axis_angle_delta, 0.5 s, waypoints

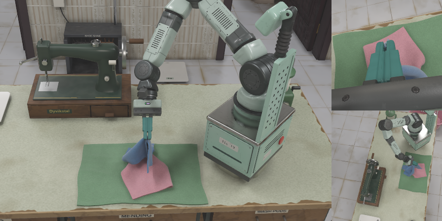R 218 293 980, -52 54 -66, 73 69 0, 3. Camera -509 1120 1951, 49 -62 -61, -76 -65 5

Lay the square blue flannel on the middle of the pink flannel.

position: -7.8 8.1 -11.5; rotation: 0.02 0.03 -1.00 10.7; gripper: 0.0
